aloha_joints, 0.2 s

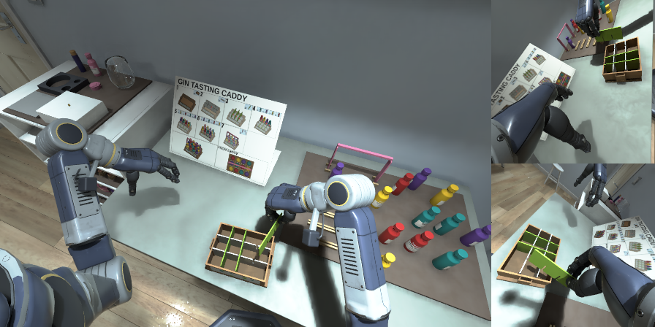R joints -2 10 -11 111 31 -95 -43, 389 -43 140, 0 0 -100, 40 92 0, 0, tips 16 39 124, 24 52 125, 7 51 125, -10 43 55, -22 42 51. L joints 43 29 -13 97 50 -115 -65, 427 300 183, 0 0 -100, -50 87 0, 96, tips 15 12 123, 21 -106 124, 4 -106 125, -13 -107 122, -28 -104 102. Torso joints 634. Base. Camera 108 10 710, 63 8 -78, 12 -99 0
[0.751, 0.509, -0.233, 1.687, 0.866, -2.015, -1.137, 1.00, 0.015, 0.012, 0.123, 0.021, -0.106, 0.124, 0.004, -0.106, 0.125, -0.013, -0.107, 0.122, -0.028, -0.104, 0.102, -0.035, 0.182, -0.189, 1.935, 0.538, -1.666, -0.756, 0.00, 0.016, 0.039, 0.124, 0.024, 0.052, 0.125, 0.007, 0.051, 0.125, -0.010, 0.043, 0.055, -0.022, 0.042, 0.051, 0.634, 0.000, 0.000, 0.000]

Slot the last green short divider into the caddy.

[0.752, 0.509, -0.233, 1.687, 0.866, -2.015, -1.137, 1.00, 0.015, 0.012, 0.123, 0.021, -0.106, 0.124, 0.004, -0.106, 0.125, -0.013, -0.107, 0.122, -0.028, -0.104, 0.102, -0.077, 0.189, -0.229, 1.926, 0.581, -1.689, -0.805, 0.00, 0.016, 0.054, 0.118, 0.022, 0.046, 0.122, 0.006, 0.042, 0.120, -0.010, 0.044, 0.055, -0.021, 0.042, 0.051, 0.634, 0.000, 0.000, 0.000]
